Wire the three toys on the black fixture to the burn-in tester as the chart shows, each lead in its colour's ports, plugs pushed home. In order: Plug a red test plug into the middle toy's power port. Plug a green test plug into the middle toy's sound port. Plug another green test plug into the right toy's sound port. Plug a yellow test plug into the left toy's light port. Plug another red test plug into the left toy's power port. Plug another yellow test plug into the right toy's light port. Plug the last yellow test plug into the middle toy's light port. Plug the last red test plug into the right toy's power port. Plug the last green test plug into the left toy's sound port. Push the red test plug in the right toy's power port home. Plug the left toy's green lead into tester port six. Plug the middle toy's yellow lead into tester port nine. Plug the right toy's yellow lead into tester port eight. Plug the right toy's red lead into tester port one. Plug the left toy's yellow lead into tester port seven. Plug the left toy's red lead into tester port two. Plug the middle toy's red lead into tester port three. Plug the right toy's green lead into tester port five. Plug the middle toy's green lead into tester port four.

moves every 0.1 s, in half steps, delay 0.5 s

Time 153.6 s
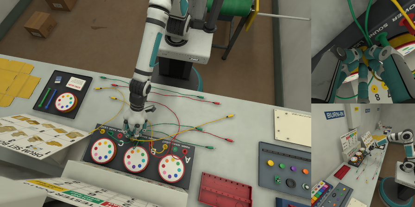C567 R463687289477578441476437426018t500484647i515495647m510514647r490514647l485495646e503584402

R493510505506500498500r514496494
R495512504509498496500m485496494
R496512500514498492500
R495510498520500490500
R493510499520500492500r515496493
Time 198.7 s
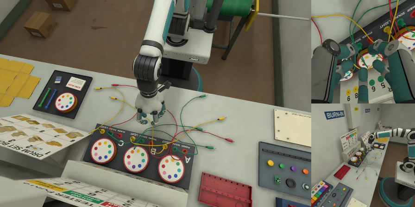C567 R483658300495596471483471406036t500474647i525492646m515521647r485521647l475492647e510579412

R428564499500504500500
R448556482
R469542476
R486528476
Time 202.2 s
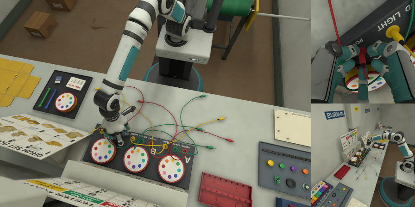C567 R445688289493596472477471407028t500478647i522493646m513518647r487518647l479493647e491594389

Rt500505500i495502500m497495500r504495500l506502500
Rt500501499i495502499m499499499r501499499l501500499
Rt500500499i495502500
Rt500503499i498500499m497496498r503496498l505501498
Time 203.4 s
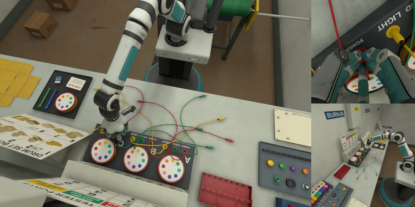C567 R445688289493596472477471407007t500488647i511496647m507509647r494509647l490496647e490594389

hold
hold
R499518498t500524482i468510471m478470468r521468467l535510468
R498512496t500509492i484505487m488484485r510483484l518504485
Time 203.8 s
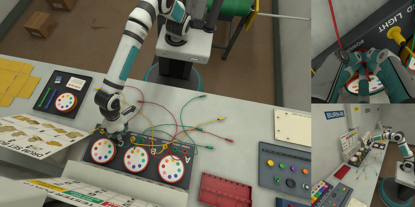C567 R445689289493595471477470407006t500490646i510497646m507509647r495510647l490498647e490594389

R498510496t500491499i506498498m503504496r496503496l494497497
R498506496t500485501i514495501m508512500r490511500l485494500
R499500498t500484502i516495502m509514501r489513501l484494501
R497494499t500489502i513496503r490513502l487495502
R497490497t500497500i505499501m503504501r493510501l495498501
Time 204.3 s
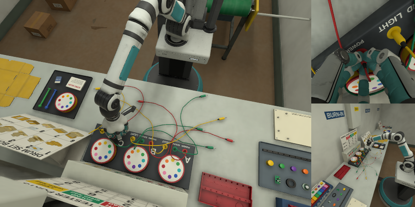C567 R445689289493596471477470407006t500490646i510497646m507509647r495510647l490498647e490594389

R497488497r495508501
R500486504t500501500i499500500l501501500
R501488513r499503501
R501490519r500501501
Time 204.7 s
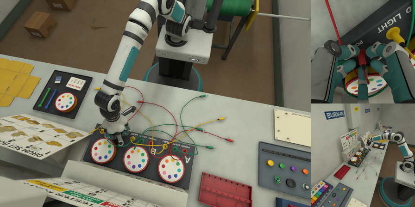C567 R446689289493596472477471407032t500474646i523492646m514519646r486518646l477492646e491594389

R502494521r502497500
R503498524r504495500
R505500528
R506496530r502497500
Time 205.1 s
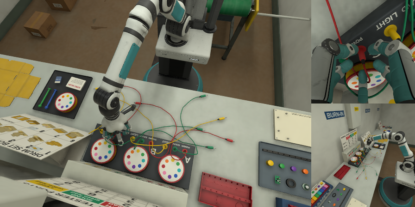C567 R446685290493596472477471407041t500473646i525492646m516522647r481526646l474492646e491593390

R506490532
R509476539
R510460546
R509440548
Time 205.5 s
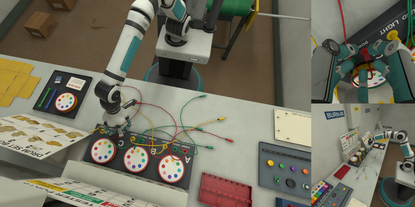C567 R447683296493596472477471407039t500474646i525492646m516521647r483524647l475492646e493590394

R508428546
R505438535
R501458519
R498482505
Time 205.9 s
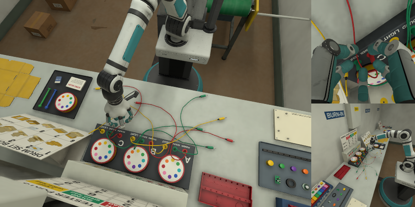C567 R450679304493596471477471407037t500474646i525492646m516521647r484522647l475492646e496585401

R497496499
hold
hold
hold
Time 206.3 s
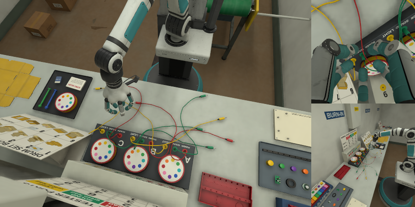C567 R452665313493595471477470407037t500474646i525492646m516521647r484522647l475492646e502580413

R497500499
R497494499e522482521
R497486497e522472521
R497478497e521464520
R497474497e522460521
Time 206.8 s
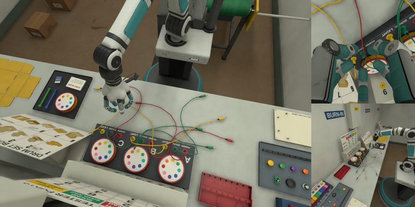C567 R452663314493596472477471407037t500474646i525492646m516521647r484522647l475492646e503580414

R497466497e522454521
R497460497e522450523
R497454497e522448523
R497452497e523448525
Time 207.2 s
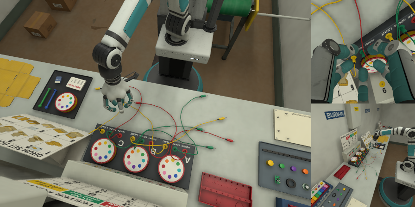C567 R452661314493596472477471407037t500474646i525492646m516521647r484522647l475492646e503578414

R497458497e522450523
R497464497e522452523
R497464497e522452523
R497462497e522450523
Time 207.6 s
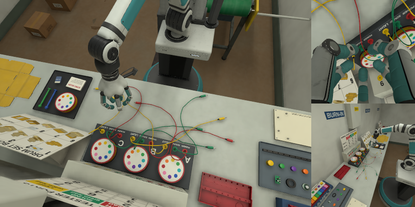C567 R452653314493596472477471407037t500474646i525492646m516521647r484522647l475492646e503570414

R497462497e522450523
R497466497e522450523
R497464497e522450523
R497460497e523450525
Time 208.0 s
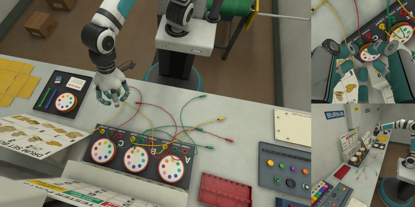C567 R452642314493596472477471407037t500474646i525492646m516521647r484522647l475492646e503561414

R497460497e523450525
R497464497e523450525
R497466497e522450523
R497462497e525450524
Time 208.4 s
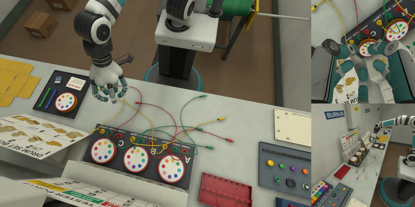C567 R452633314493596472477471407037t500474646i525492646m516521647r484522647l475492646e503552414

R497462497e525450524
R497464497e525450524
R497466497e525450524
R497462497e525450524
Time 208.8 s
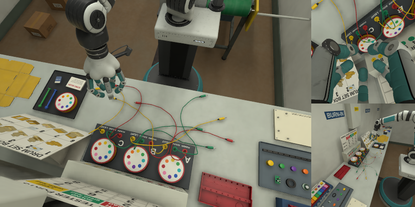C567 R452625314493596472477471407037t500474646i525492646m516521647r484522647l475492646e503543414

R497462497e525450524
R495464498e525450524
R495464498e525450524
R497464497e525450524
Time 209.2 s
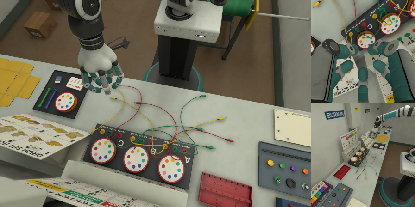C567 R452615314493596472477471407037t500474646i525492646m516521647r484522647l475492646e503534414

R496462495e525450524
R496462495e525450524
R497464497e526450526
R497464497e526450526
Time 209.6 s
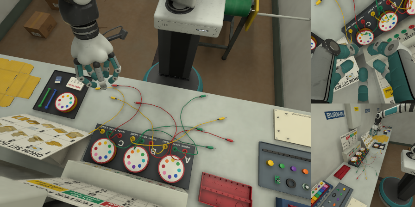C567 R452607314493596472477471407037t500474646i525492646m516521647r484522647l475492646e503525414

R497462497e526450526
R497462497e526450526
R496464495e526450526
R496464495e526450526
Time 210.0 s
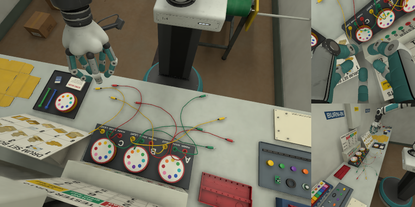C567 R452597314493596472477471407037t500474646i525492646m516521647r484522647l475492646e503516414

R497464497e526450526
R497464497e526450526
R497468497e526450526
R496474495e525450524
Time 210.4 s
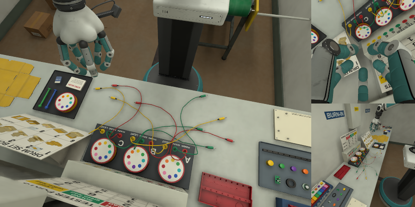C567 R452588315493596472477471407037t500474646i525492646m516521647r484522647l475492646e503507414

R494480496e525456524
R495488498e526468526
R497496497
hold
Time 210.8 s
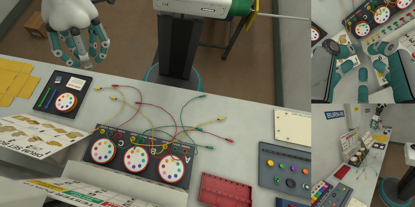C567 R452579315493596472477471407037t500474646i525492646m516521647r484522647l475492646e502498414

hold
hold
hold
hold
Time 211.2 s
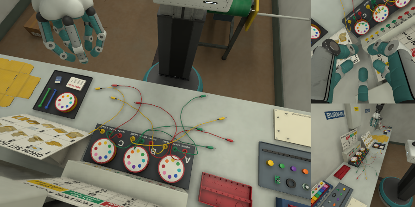C567 R452575315493596472477471407037t500474646i525492646m516521647r484522647l475492646e502492413

hold
R494506496501502502500
R490510497502506504500
R488514498500508506500
R488516498500510506500
R488518498500512506500
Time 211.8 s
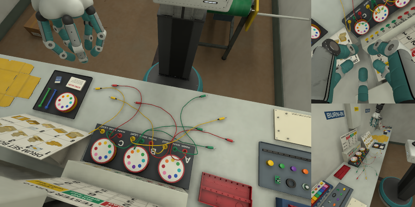C567 R452574315493596472477471407037t500474646i525492646m516521647r484522647l475492646e502492413

R486522497499514509500
R483524496498514512500
R485524495496516512500
R485524495494516513500
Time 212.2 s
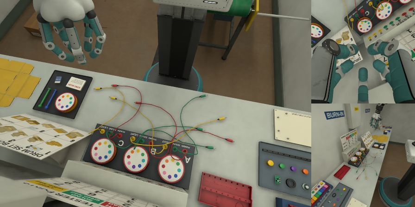C567 R451576315488595472474470408037t500474646i525492646m516521647r484522647l475492646e502491413

R488526492493516514500
R491526489488514513500
R494528485486512514500
R498528479486510512500
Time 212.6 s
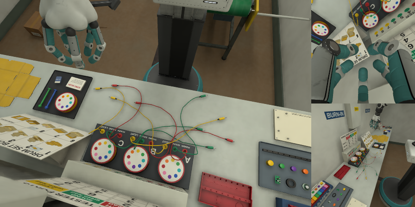C567 R448580315478594473466467412037t500474646i525492646m516521647r484522647l475492646e503491413

R506530472482508509500
R514534466480504508500
R525538460478498505500
R537544453478492500500
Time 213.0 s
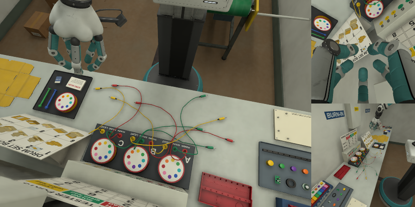C567 R446585314466589469460457419037t500474646i525492646m516521647r484522647l475492646e504491413

R552550447479486496500
R567558442480480489500
R583564443482474482500
R599574451488470475500
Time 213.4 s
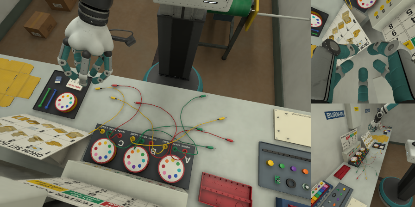C567 R449592307458581459460443428037t500474646i525492646m516521647r484522647l475492646e505492411

R613582465494466470500
R622588481501464465500
R626590501508464462500
R631592525516466459500
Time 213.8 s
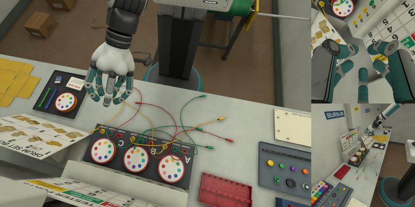C567 R460602297464575444465434434037t500474646i525492646m516521647r484522647l475492646e505494405

R630590544520468459500
R624582560525470462500
R611574571530472462500
R598566581533474465500
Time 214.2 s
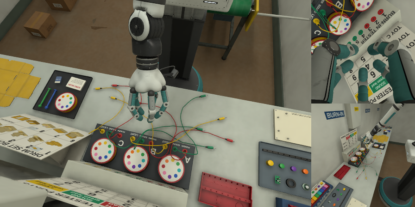C567 R491624291500577436467440427037t500474646i525492646m516521647r484522647l475492646e504499394

R585556586535476469500
R575546588534478473500
R561538585534480478500
R548530580533484480500
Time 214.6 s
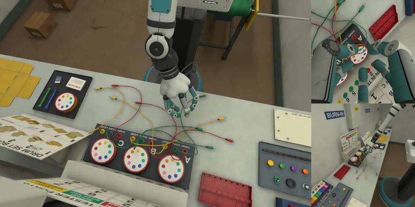C567 R518640301532581451470459414037t500474646i525492646m516521647r484522647l475492646e504506384

R536524572530486484500
R527518562525488488500
R518514549520490492500
R512510536517492493500
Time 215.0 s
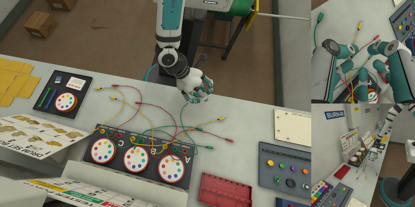C567 R539652321557579479480489403037t500474646i525492646m516521647r484522647l475492646e505512376

R506506521511494495500
R501504508
hold
hold
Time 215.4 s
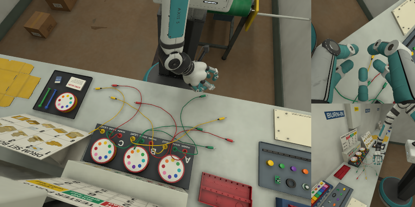C567 R549657341568573505491515402037t500474646i525492646m516521647r484522647l475492646e506517371

hold
hold
hold
R496502495
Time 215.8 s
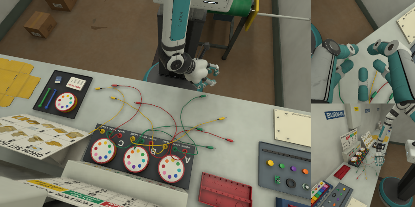C567 R551658346569571512495522402037t500474646i525492646m516521647r484522647l475492646e507519370

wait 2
R498502496
hold
R497504497
R497522497
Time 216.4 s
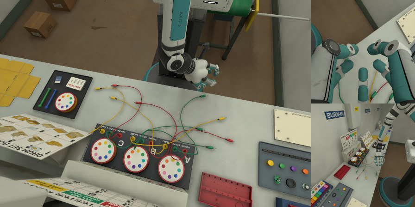C567 R551658345569571512495521402037t500474646i525492646m516521647r484522647l475492646e507519370

R497544497
R499566498502500499500
R498582496
R498590496
R498590496500502500500
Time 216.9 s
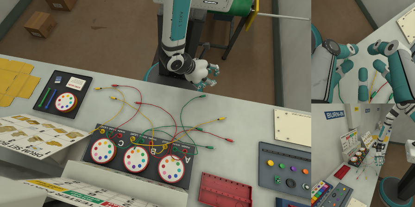C567 R551658345569571512495521402037t500474646i525492646m516521647r484522647l475492646e507519369

R497580499
R496566500
R497548499
R497534499
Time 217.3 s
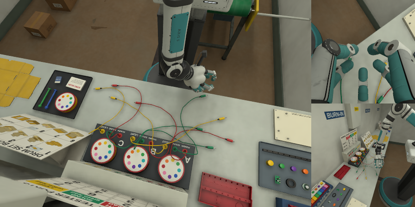C567 R551671345570571513495522403037t500474646i525492646m516521647r484522647l475492646e506530362

R497520497
hold
hold
hold
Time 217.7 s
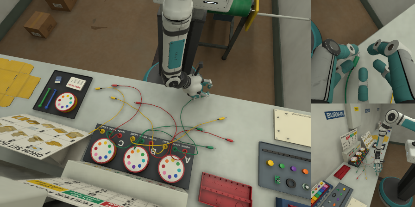C567 R552686345570571513495523403037t500474646i525492646m516521647r484522647l475492646e505545354

R503510492500496500500
R507518486499492498500
R507524486499494498500
R503528492500496500500
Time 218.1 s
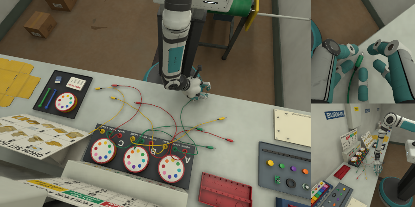C567 R551692345570571512495522403037t500474646i525492646m516521647r484522647l475492646e505549353

R498524496
R497518497
R497510497
Rl500500501
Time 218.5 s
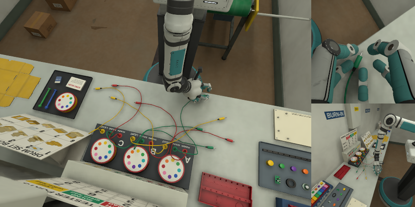C567 R553694344569570514498522402037t500474646i525492646m516521647r484522647l475492646e506551352

Rl499500501
hold
Rt500501500i499501500m499499500r499499500l500500501
R498506496t500505500i496502500m497496500r502496500l503502500
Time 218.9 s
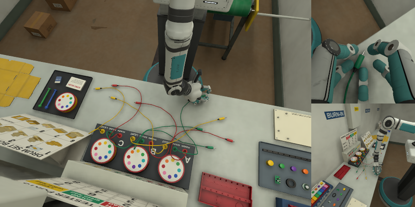C567 R553698344569571515499522402036t500474646i525492646m516521647r485521646l476492646e507555351

R498510496t500508500i492503500m495493500l504502500
R499512498t500505500i496501500m497496500l504502500
R497510499t500505500i495501500m497496500r501497501l503502501
R497508499t500504500i496501500m497497500r500497501l502502501
R499506498r500497501l502502501
R499496498t500503499i495502498m497495498r500496499l503503499
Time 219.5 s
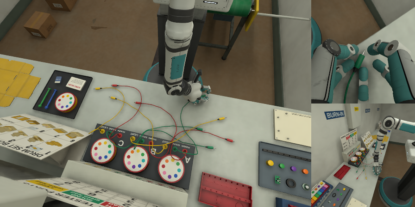C567 R553699344569571515499522402033t500475647i524492646m515520647r487520646l478492646e507555351

R499486498t500507497i491503495m494491495r503492496l508505496
R497474499t500499500i499500500m500499500r499497500l500503500
R497470499t500498501i502499502
R497478499m503504502r497497501l498504501
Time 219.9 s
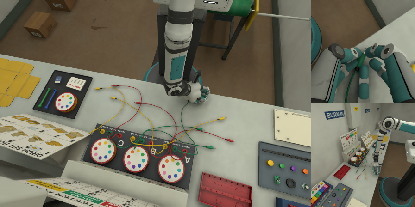C567 R553700343569571515499522402020t500482647i518494647m511515647r491516646l484493646e507556350

R498488496r498496500
R498496496i501500500r498496499l500504499
Rr499495499l501505499
Rr499495498l502505498
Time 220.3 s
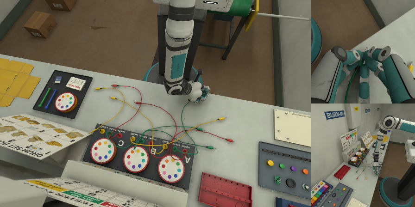C567 R553696344569571515499522402011t500487645i512496644m507509645r493515646l486493646e507553351

R497502497r499494498
Rl503505498
R497484497499504498500
R497458497499512498500r499493498l503506498
